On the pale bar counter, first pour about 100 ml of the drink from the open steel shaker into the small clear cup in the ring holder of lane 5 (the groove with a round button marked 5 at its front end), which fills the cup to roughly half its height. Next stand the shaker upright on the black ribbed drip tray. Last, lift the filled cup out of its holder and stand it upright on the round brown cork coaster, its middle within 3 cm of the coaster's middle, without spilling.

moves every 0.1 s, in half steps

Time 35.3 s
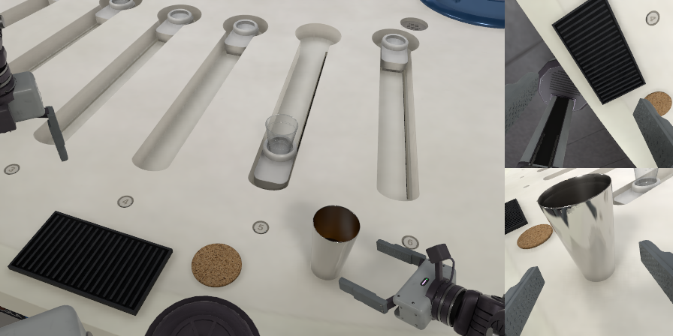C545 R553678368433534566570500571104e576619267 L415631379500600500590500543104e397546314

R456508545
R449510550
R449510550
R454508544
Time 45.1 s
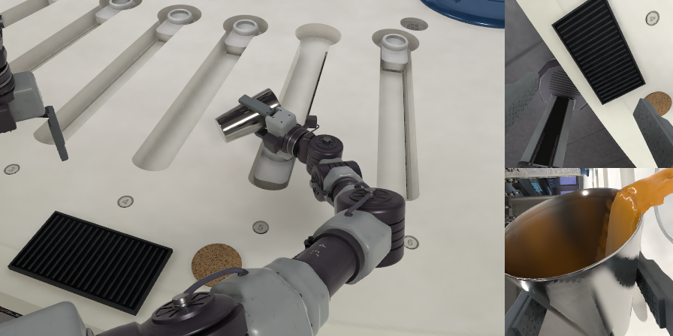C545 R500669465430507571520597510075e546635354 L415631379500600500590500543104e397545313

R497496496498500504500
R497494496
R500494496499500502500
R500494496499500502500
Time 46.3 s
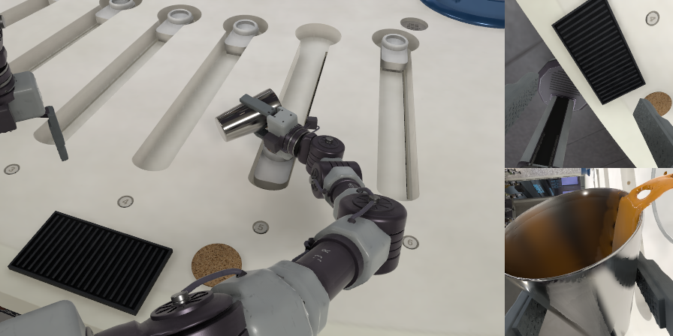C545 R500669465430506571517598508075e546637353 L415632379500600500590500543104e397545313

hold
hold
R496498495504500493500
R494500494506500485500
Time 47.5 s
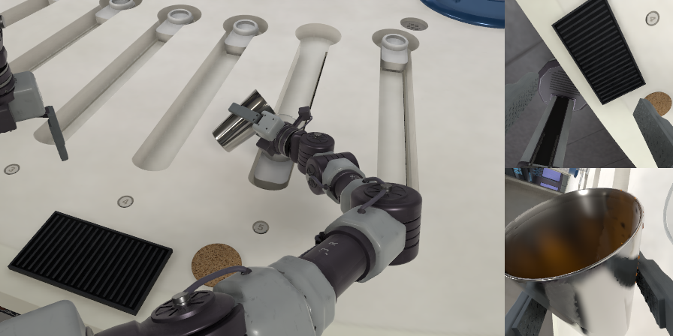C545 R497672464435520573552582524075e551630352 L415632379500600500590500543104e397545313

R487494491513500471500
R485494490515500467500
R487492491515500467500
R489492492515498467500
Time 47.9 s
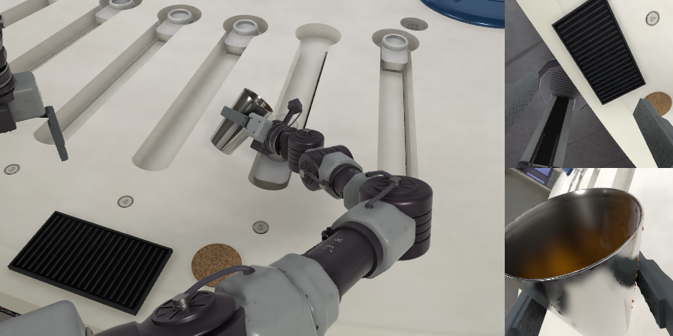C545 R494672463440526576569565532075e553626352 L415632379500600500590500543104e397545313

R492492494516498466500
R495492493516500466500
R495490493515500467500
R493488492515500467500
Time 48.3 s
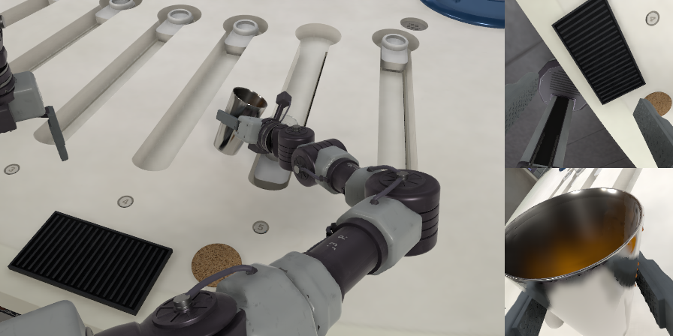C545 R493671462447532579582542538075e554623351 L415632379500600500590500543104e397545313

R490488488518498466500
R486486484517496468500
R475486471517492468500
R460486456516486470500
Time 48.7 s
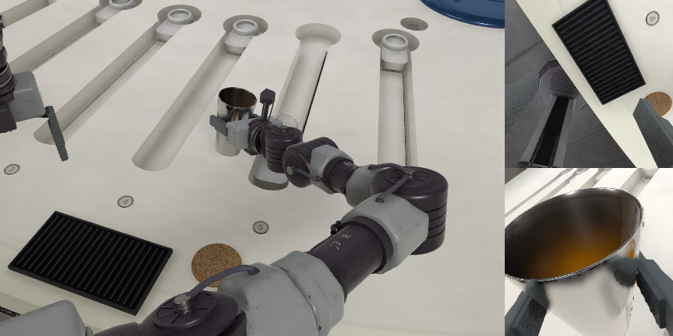C545 R490669458452534581588515546075e556620350 L415632379500600500590500543104e397545313

R442486439513480475500
R428486426512476482500
R420488417508474489500
R418494416506474494500
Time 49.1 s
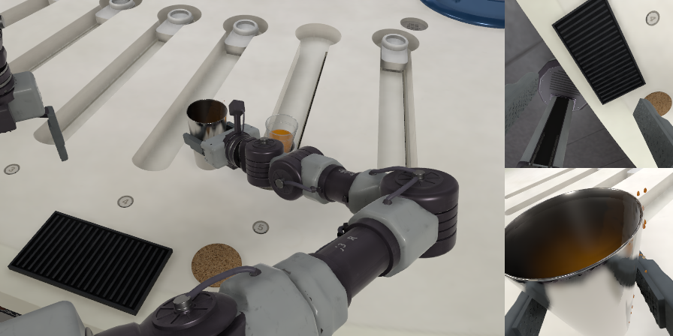C545 R477667445445534576581502559075e558619348 L415632379500600500590500543104e397545313

R416494415502472496500
R415496412500472500500e494502506
R417496413499472502500e494500508
R416496410502472501500
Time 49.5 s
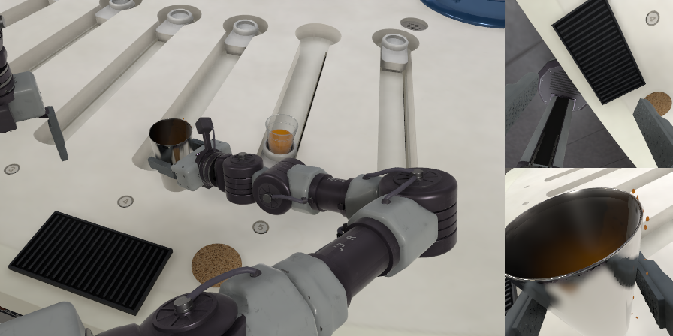C545 R460667427431534564568500573075e558619348 L415632379500600500590500543104e397545313

R418496411500472500500
R416496410500472500500
R417494413500472500500
R418496411500472500500
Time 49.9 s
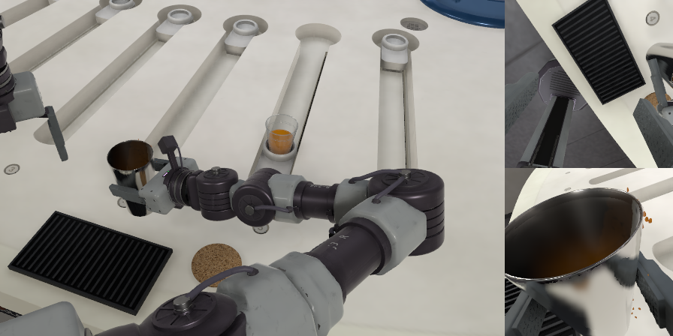C545 R443667409420534549552500585075e555621351 L415632379500600500590500543104e397545313

R418496411499472502500
R418500411500472500500e467518528
R423508414500472500500e462520529
R429520421500474500500e459530526
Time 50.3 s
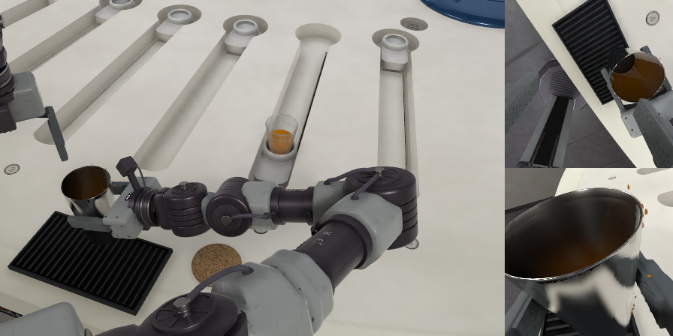C545 R426668391412534532534500594075e549625356 L415632379500600500590500543104e398545313

R452538445500482500500e466534516
R475550471e476532507
R493546487500496500500
R500530496
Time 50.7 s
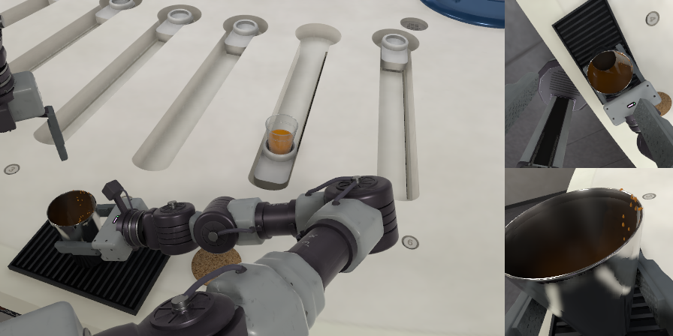C545 R419678384409534524525500597075e544632358 L415632379500600500590500543104e398545313

R500514496
hold
hold
hold
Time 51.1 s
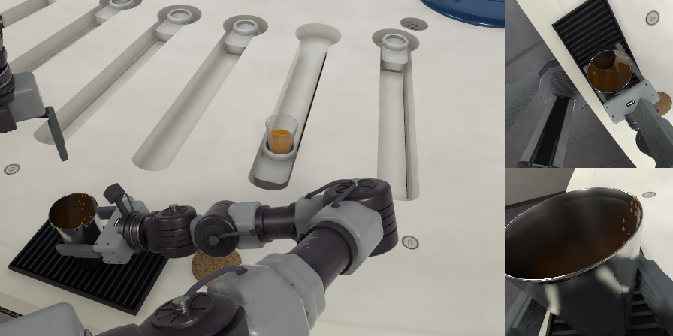C545 R419679384409534524526500597075e543633357 L415632379500600500590500543104e398545313

R499502497500500500530
hold
hold
hold
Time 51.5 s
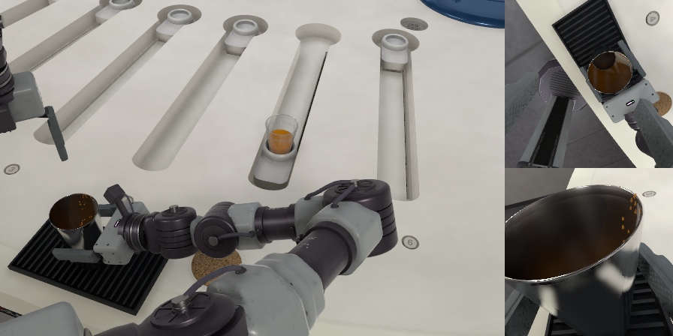C545 R419679384409534524526500597092e543633357 L415632379500600500590500543104e398545313

hold
hold
R505496496
R525488491
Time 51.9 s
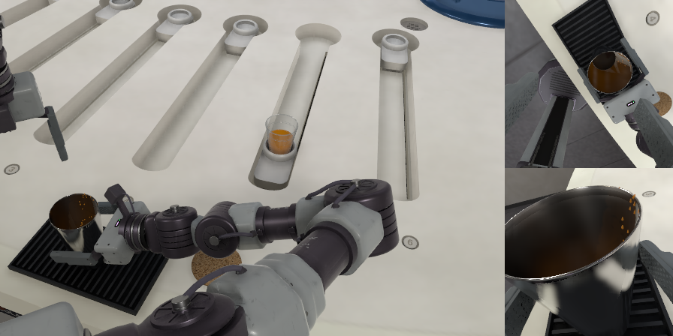C545 R420679383409534524526500597104e544633357 L415632379500600500590500543104e398545313

R552478483
R577470475
R593466475
R600468490499506497500
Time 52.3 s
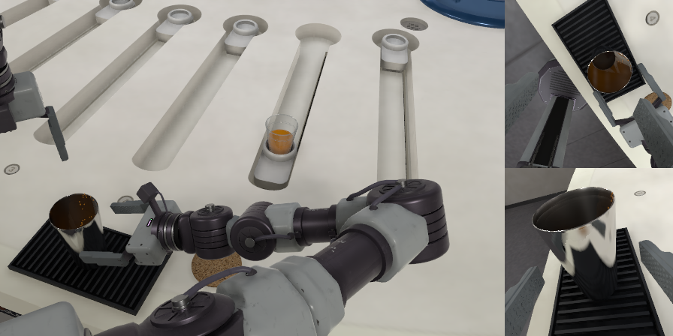C545 R438673380409534525526500596104e556624349 L416631379500600500590500543104e398545313

R599474514498512495500
R595480544496518491500
R589484563495522488500
R587486576496526486500
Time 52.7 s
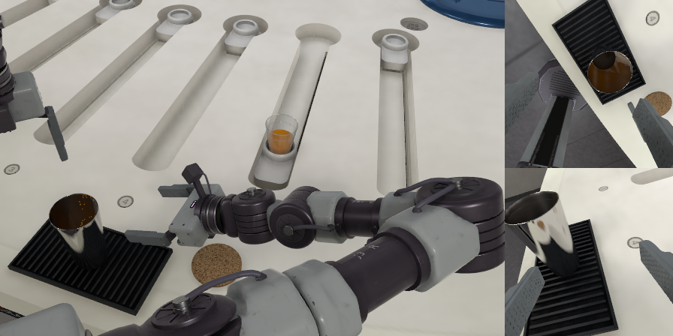C545 R458669390416541536540500592104e567612338 L415632379500600500590500543104e397545313

R585488579495528488500
R585490579493528487500
R587490580493528487500
R587488580493528487500
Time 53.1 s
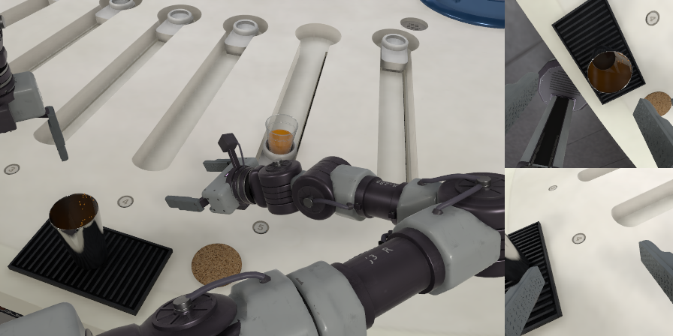C545 R473667405427549548555500583104e570606334 L415632379500600500590500543104e398545313

R585490579492528489500
R583490578492528489500
R581490577492528489500
R584488576490530490500
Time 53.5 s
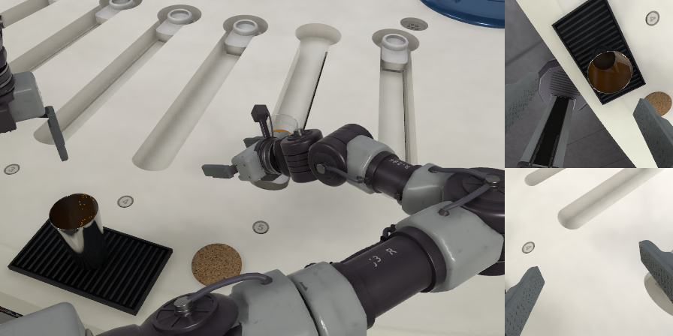C545 R494665425444558559573500569104e570605334 L415632379500600500590500543104e397545313

R586488577490530490500
R586490577490530490500
R584494576490528490500
R581496577489530492500
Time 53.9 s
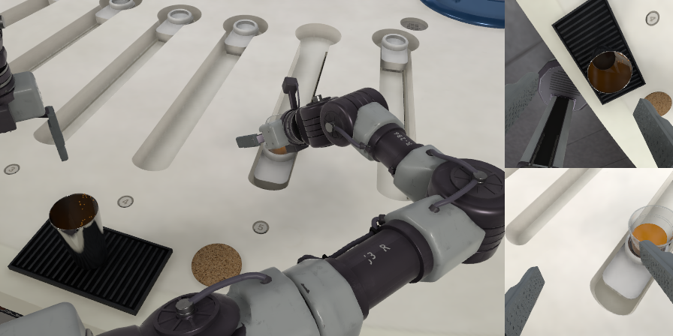C545 R510664440459566563584500554104e567607339 L415632379500600500590500543104e397545313

R578502580487532491500e458514562
R566516576486532492500
R550522567486530492500
R527536546488526493500
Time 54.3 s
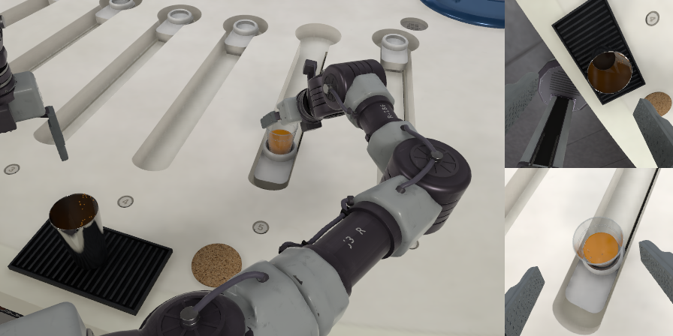C545 R525668458478575563595501532104e557610351 L415632379500600500590500543104e397545313

R507534529494518494500
R499522511497510496500
R497506501
hold
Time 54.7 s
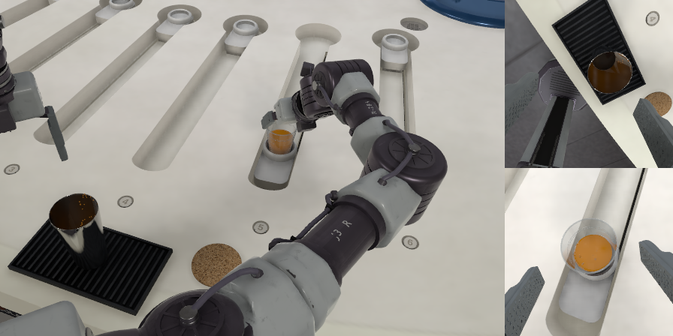C545 R525673461483577562597500526104e552612356 L415632379500600500590500543104e397545313

hold
hold
hold
R498498499
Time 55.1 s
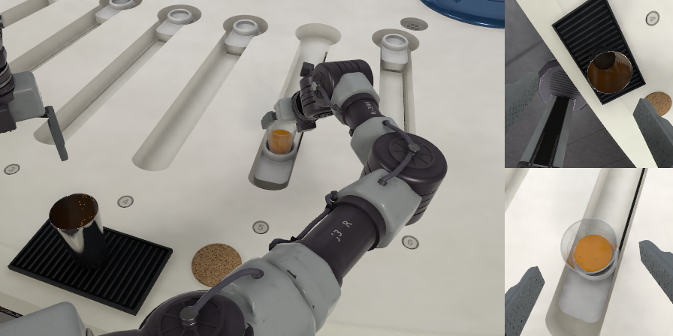C545 R525673461483577562597500526104e552612356 L415632379500600500590500543104e397545313

R498498499
hold
hold
hold
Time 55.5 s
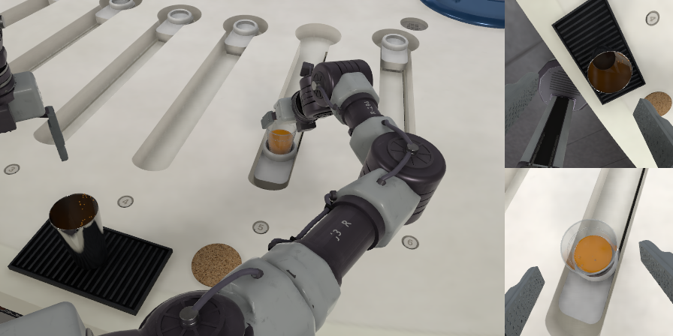C545 R525673461483577562597500526104e552612356 L415632379500600500590500543104e397545313

R493518512
R489542530
R485560542
R486562547
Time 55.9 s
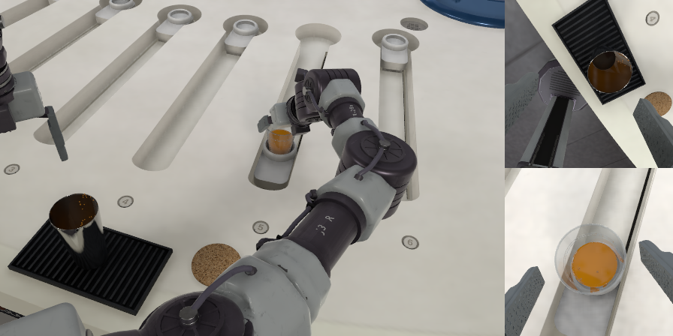C545 R523680467483577562596500526104e545615362 L415631379500600500590500543104e397545313

R488552539
R490536527
R495516509
R498502499
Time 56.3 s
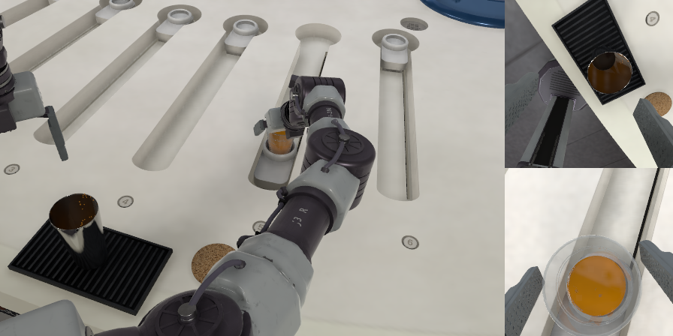C545 R521689474483577562597500526104e534620368 L415632379500600500590500543104e397545313

R501496494
R498496495500500500473
hold
hold
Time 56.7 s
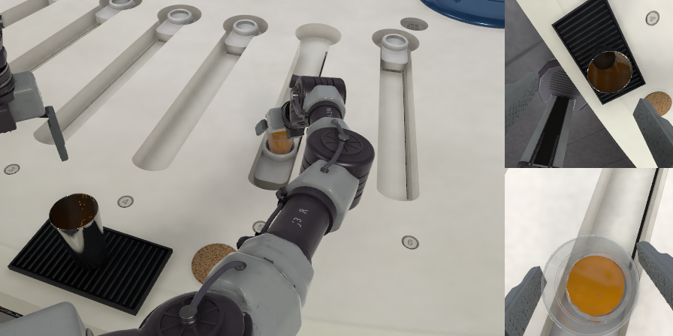C545 R522689474483577562596500526095e533620368 L415632379500600500590500543104e397545313

hold
hold
hold
hold
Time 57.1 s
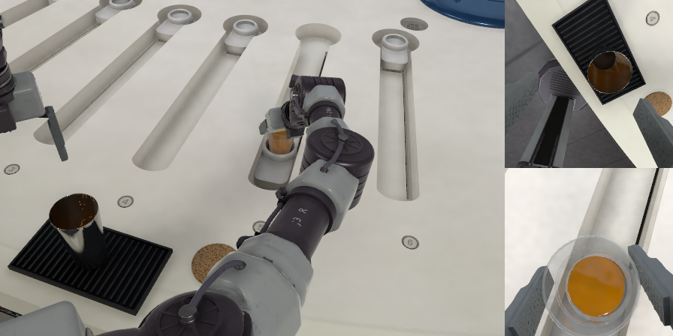C545 R522689474483577562597500526080e533620368 L415632379500600500590500543104e397545313

hold
R498496495500500500496
hold
R497488494
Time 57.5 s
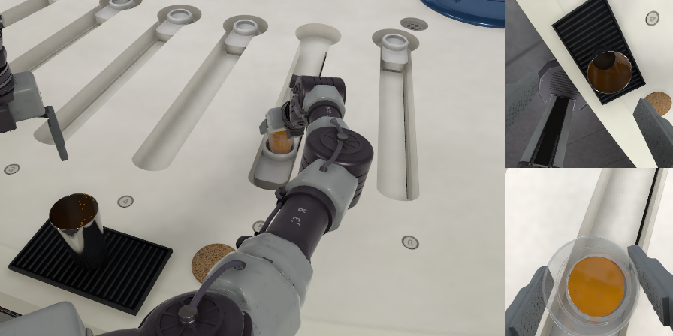C545 R522689474483577562596500526080e533620368 L415632379500600500590500543104e397545313

R498474492
R499454493
R498436495
R491428479500494500500
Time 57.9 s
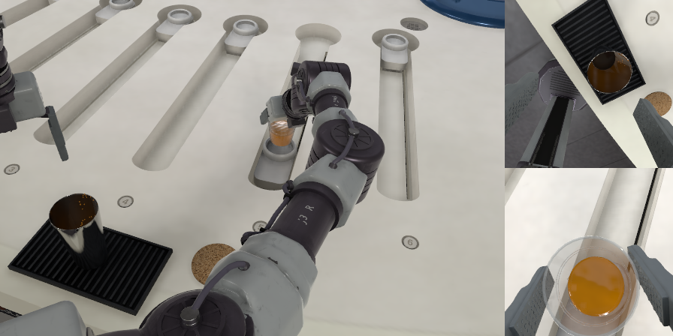C545 R521679474483577562596500527079e535616368 L416632379500600500590500543104e397545313

R479434450500486500500
R466452423500476500500
R459476406500470500500
R455494397500466500500e562492447
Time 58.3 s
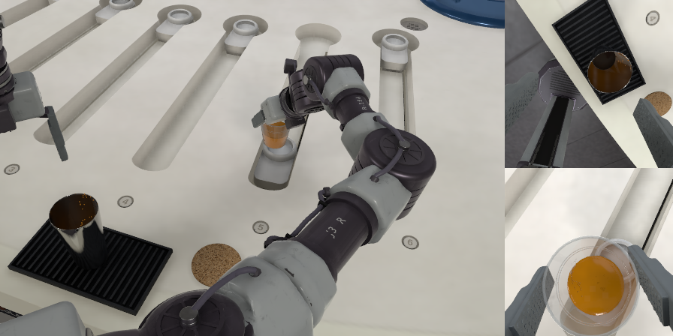C545 R516672461475577559592499540079e549612359 L415631379500600500590500543104e397545313

R453500393499466502500e556490446
R451502392499464502500e548488453
R451502392499464502500
R451500392499464502500
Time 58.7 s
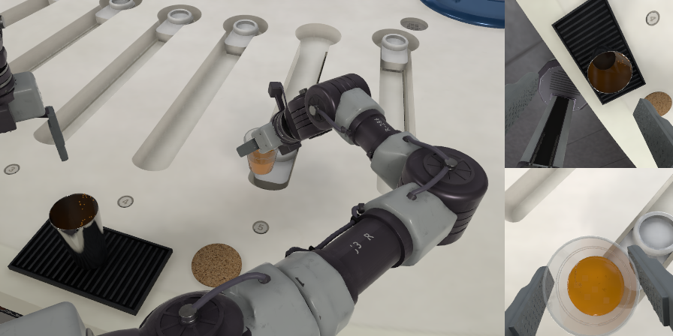C545 R507672439461576551579499561079e561609347 L415632379500600499590500543104e397545313

R453500393499466502500
R453500389498464499500
R453500389498464499500
R454500391499464502500
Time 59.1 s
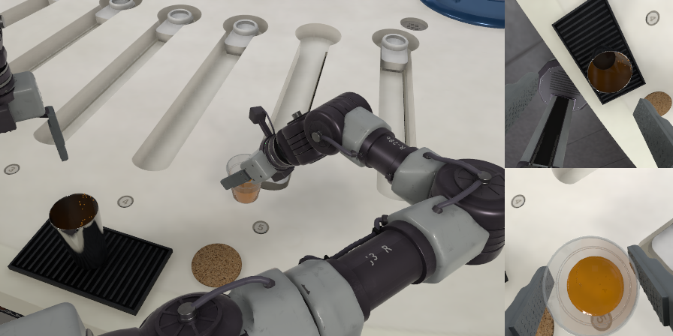C545 R496672415449577539560499580079e567606338 L415631379500600500590500543104e397545313

R455500392499464502500
R455500392499466502500
R454502390500466500500
R458510396500466500500
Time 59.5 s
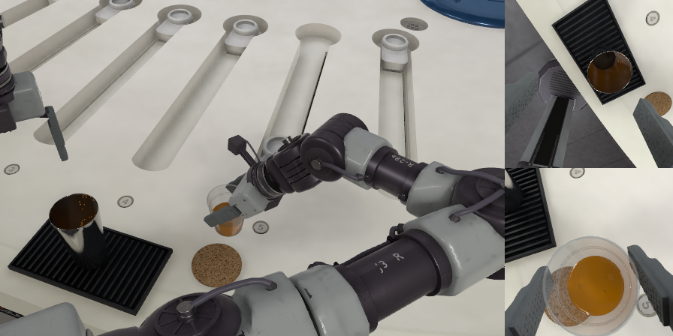C545 R487673393441577525539499592079e571603331 L415632379500600500590500543104e397545313

R461524407499470502500
R471540430497478501500
R484548462498488499500
R495544484
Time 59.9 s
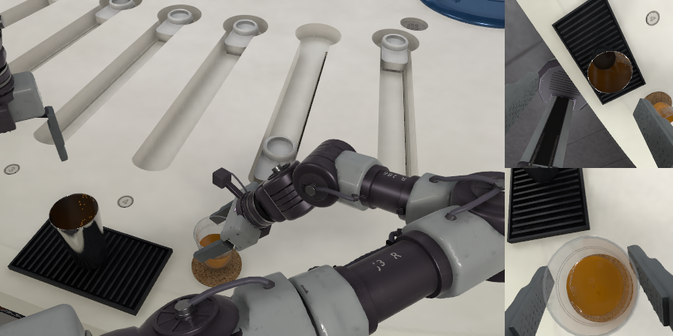C545 R483680382438577517526500597079e571603331 L415631379500600500590500543104e398545313

R499534493
R500518496
hold
hold
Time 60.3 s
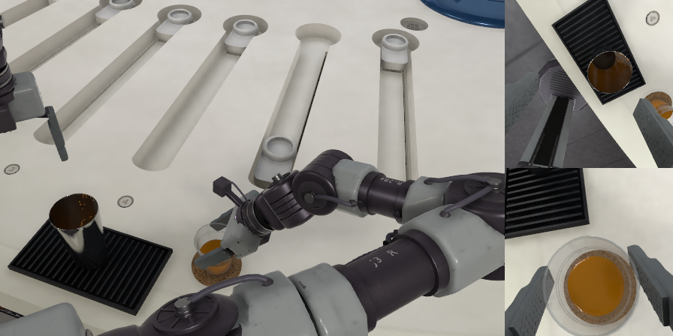C545 R483685381438577516526500597079e571604332 L415632379500600500590500543104e398545313

R499500497
hold
R498500499500500500525
hold
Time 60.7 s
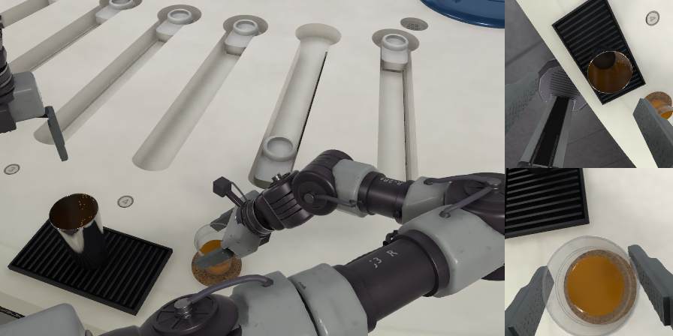C545 R483685381438577516526500597083e571605332 L415632379500600500590500543104e398545313

hold
hold
hold
hold
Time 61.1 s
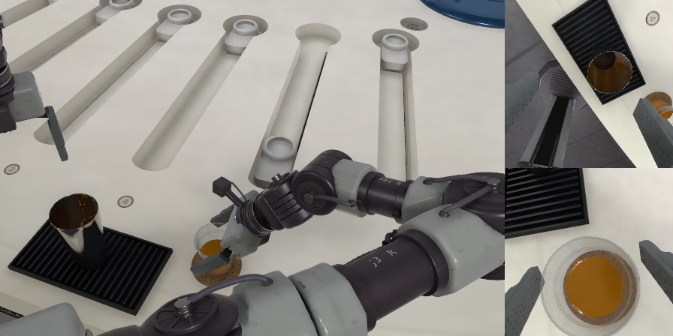C545 R483685381438577516526500597104e571605332 L415632379500600500590500543104e398545313

R507484495
R524460490
R540434485
R551418482e525470441
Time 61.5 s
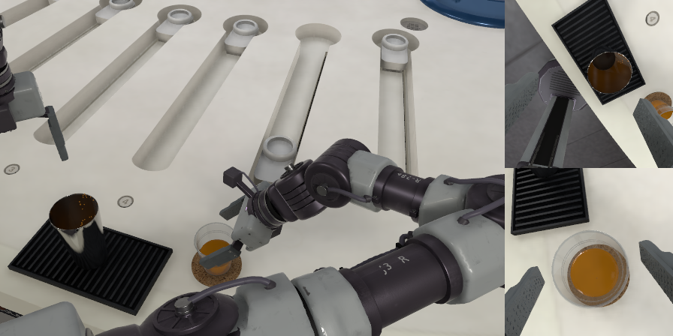C545 R489676380438577516526500597104e573600326 L415632379500600500590500543104e398545313

R558410481e523470435
R556408480
R550418483
R539432487
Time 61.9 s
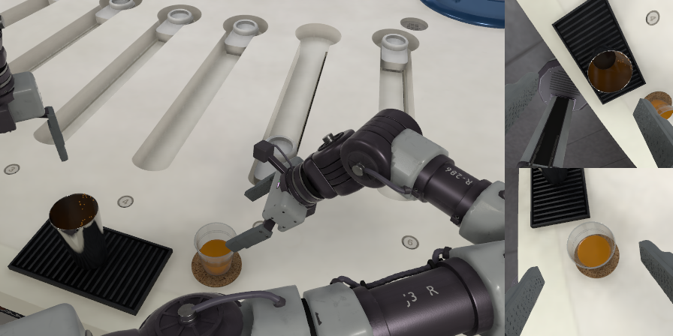C545 R500658376438577517526500597104e578594313 L415631379500600500590500543104e397545313

R527454492
hold
R502494496
hold
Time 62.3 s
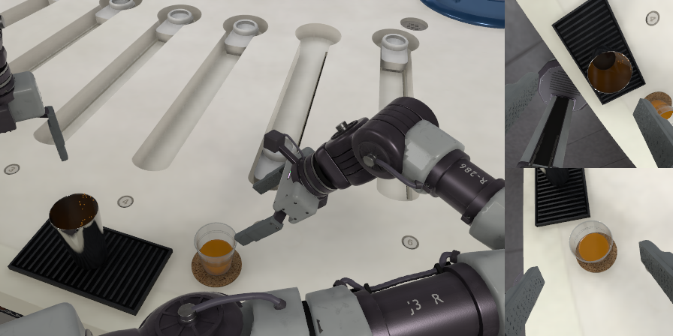C545 R503654376438577516526500597104e578592309 L415632379500600500590500543104e397545314

hold
hold
hold
R500498496
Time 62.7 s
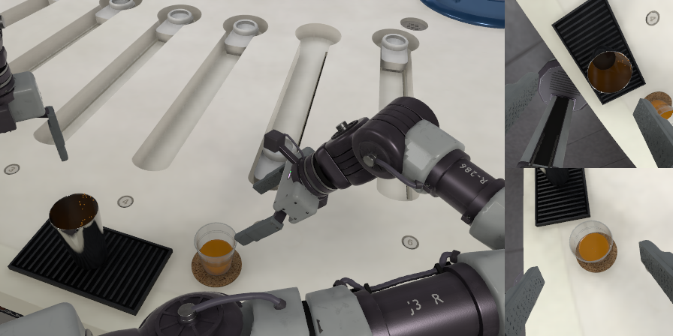C545 R503654376438577516526500597104e578592309 L415632379500600500590500543104e397545313

hold
hold
hold
hold
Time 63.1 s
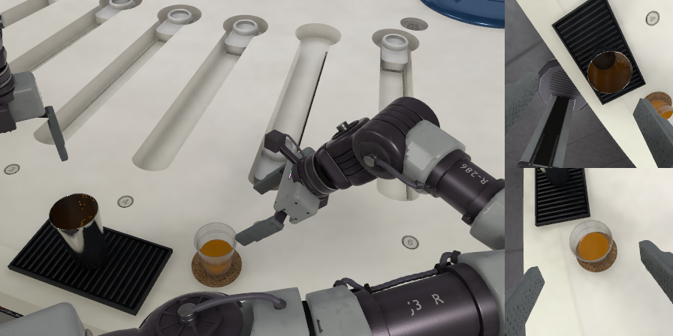C545 R503654376438577516526500597104e578592309 L415632379500600500590500543104e397545313

hold
hold
hold
hold
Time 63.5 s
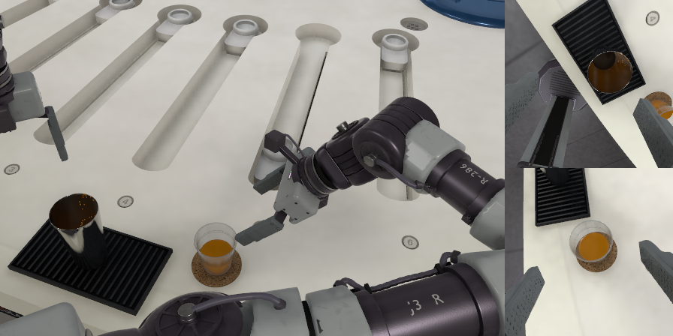C545 R503654376438577516526500597104e578592309 L415632379500600500590500543104e397545313

hold
hold
hold
hold
